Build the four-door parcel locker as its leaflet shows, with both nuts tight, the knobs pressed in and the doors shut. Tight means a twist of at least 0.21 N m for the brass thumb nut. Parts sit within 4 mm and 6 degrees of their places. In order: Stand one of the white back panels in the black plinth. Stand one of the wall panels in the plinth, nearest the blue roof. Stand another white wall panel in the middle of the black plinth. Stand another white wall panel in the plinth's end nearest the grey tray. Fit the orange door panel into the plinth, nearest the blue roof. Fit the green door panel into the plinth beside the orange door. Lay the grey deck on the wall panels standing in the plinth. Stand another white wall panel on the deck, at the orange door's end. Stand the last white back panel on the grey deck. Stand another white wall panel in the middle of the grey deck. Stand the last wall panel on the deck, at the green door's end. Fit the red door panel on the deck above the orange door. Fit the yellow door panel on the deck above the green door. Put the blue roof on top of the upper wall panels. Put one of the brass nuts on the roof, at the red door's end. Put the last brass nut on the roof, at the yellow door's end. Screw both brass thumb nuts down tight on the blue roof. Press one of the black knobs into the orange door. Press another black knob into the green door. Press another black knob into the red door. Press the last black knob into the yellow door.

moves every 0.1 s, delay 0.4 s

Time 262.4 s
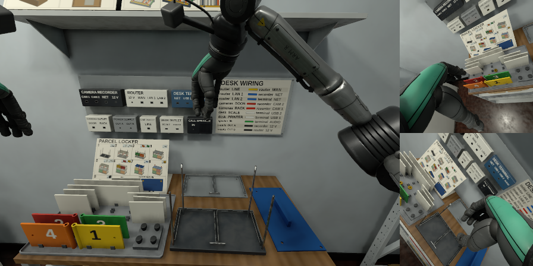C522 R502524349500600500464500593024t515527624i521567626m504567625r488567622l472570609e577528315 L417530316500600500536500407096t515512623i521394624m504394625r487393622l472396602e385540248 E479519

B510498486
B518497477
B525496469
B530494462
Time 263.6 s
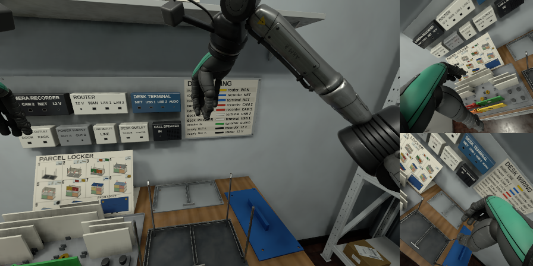C522 R502524349500600500464500593024t515527624i521567626m504567625r488567622l472570609e576528315 L417529316500600500536500407096t515512623i521394624m504394625r487393622l472396602e385540244 E479519

B525495467
B519496476
B512498485
hold
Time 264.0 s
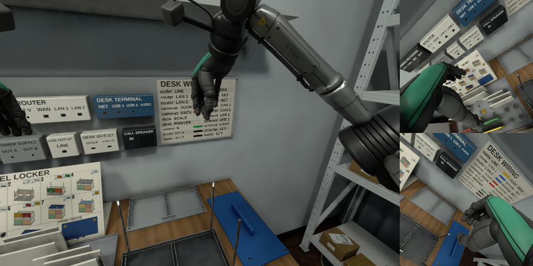C522 R502524349500600500464500593024t515527624i521567626m504567625r488567622l472570609e577528314 L417529316500600500536499407096t515512623i521394624m504394625r487393622l472396602e385540244 E479519

hold
hold
hold
hold
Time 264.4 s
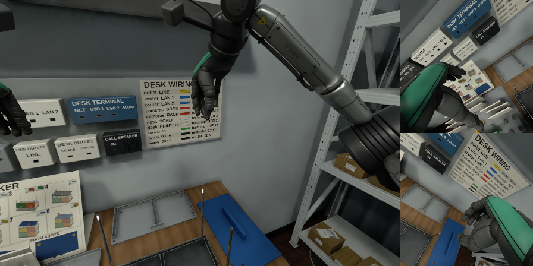C522 R502524349500600500464500593024t515527624i521567626m504567625r488567622l472570609e577528314 L417529316500600499536499407096t515512623i521394624m504394625r487393622l472396602e385540247 E479519

hold
hold
hold
hold
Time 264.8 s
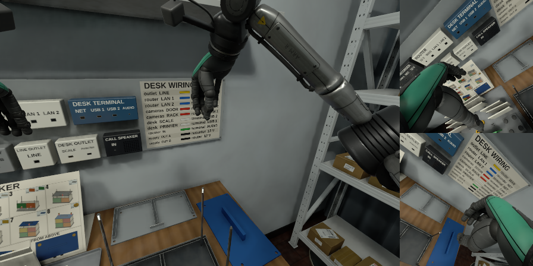C522 R502524349500600500464500593024t515527624i521567626m504567625r488567622l472570609e577528316 L417529316500600500536500407096t515512623i521394624m504394625r487393622l472396602e385540249 E479519

E503502
E521512
E552529
E586548
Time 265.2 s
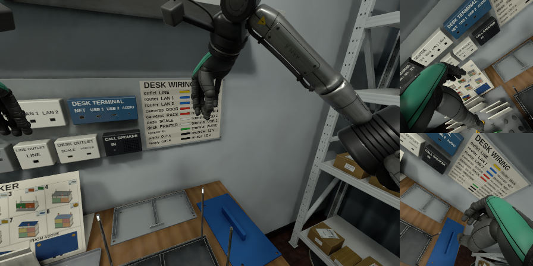C522 R502524349500600500464500593024t515527624i521567626m504567625r488567622l472570609e577528315 L417529316500600500536500407096t515512623i521394624m504394625r487393622l472396602e385540248 E479519

E610562
E616566
E602558
E569539
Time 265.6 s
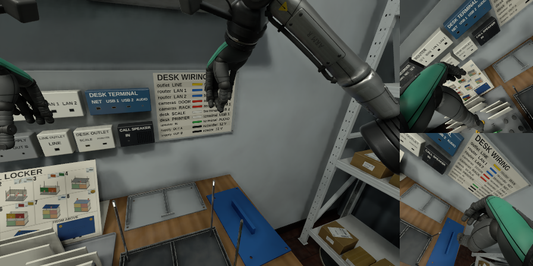C525 R515522348500600500474500597024t515527624i521567626m504567625r488567622l472570609e586526307 L427528325500600500526500403096t515512623i521394624m504394625r487393622l472396602e388539260 E485523

hold
hold
hold
hold
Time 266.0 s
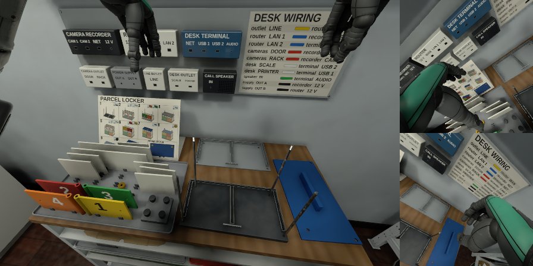C540 R565517331500600500519500598024t515527624i521567626m504567625r488567622l472570609e612521262 L476522348500600500481500402096t515512623i521394624m504394625r487393622l472396602e413533307 E511537

hold
hold
hold
R499500500
R497502500500499502500
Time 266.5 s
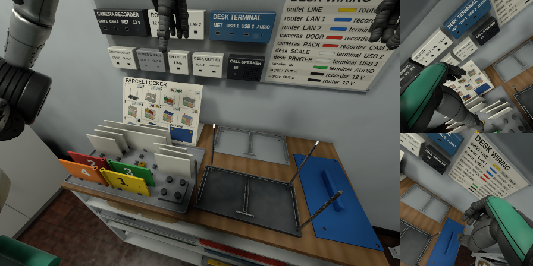C543 R574516325500600500527500596024t515527624i521567626m504567625r488567622l472570609e614520253 L486522350500600500473500404096t515512623i521394624m504394625r487393622l472396602e420533315 E515540

R494505501499498505500
R490508502498497508500
R486511502497496511500e503505497
R482513501496495514500e503506497 L500500500
R479513500496495517500e504508496
R475513499495495521500e504512497
R471512498494495525500e504511496
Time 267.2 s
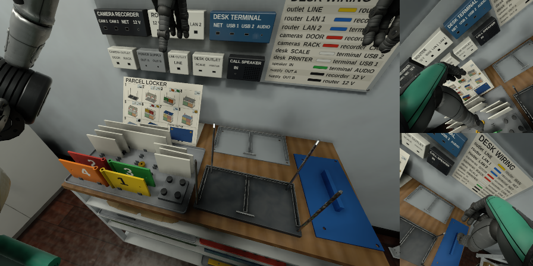C543 R571518325494600499525503597024t515527624i521567626m504567625r488567622l472570609e614522253 L486522350500600500473500404096t515512623i521394624m504394625r487393622l472396602e420533315 E515540

R468510497492496528500e504513496
R467506496490497532500e504514496
R468500495488498535500e505516494
R470494495486500538500e505516493
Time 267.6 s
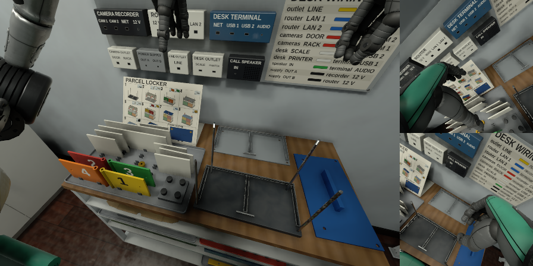C543 R562523325472596492516513598024t515527624i521567626m504567625r488567622l472570609e616525252 L486521350500600500473500404096t515512623i521394624m504394625r487393622l472396602e420533315 E515540

R474487496484503541500e506516490
R480480500481506544500e506517489
R489475505478508547500e505519490
R500471512475509548500e505520488
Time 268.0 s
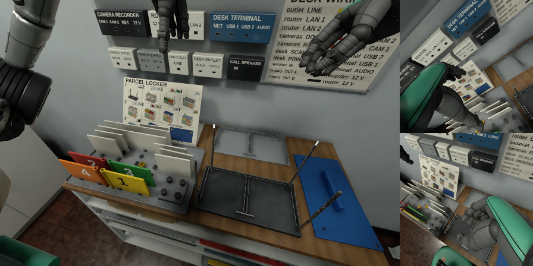C542 R547525324435573479502530596024t515527624i521567626m504567625r488567622l472570609e617530250 L486522350500600500473500404096t515512623i521394624m504394625r487393622l472396602e420533315 E515540

R513470520472512549500e505517487
R526473528469514550500e505516485
R540482536466516551500e504518485
R553492543463517551500e504517483
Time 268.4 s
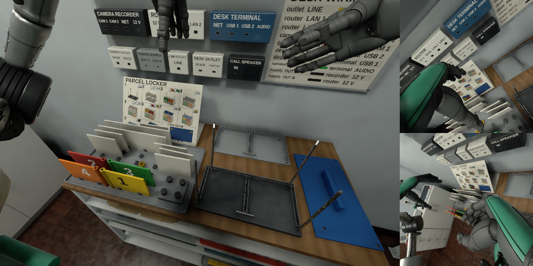C543 R537516323405517472484549586024t515527624i521567626m504567625r488567622l472570609e619537247 L486522350500600500473500404096t515512623i521394624m504394625r487393622l472396602e420533315 E515540

R565509548460518551500e504516482
R573528549458519551500e503514484
R577548546457520550500e503513482
R578567539455520549500e502512483
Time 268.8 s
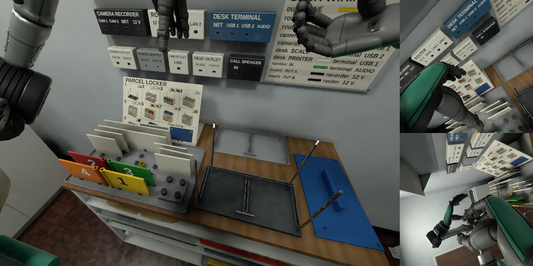C543 R546503334416446498459561568024t515527624i521567626m504567625r488567622l473570609e621544241 L486522350500600500473500404096t515512623i521394624m504394625r487393622l472396602e420533315 E515540

R575585528454520548500e502511481
R568599515454521547500e502509481
R558610500454521545500e502508482
R546616485454520543500e501508483
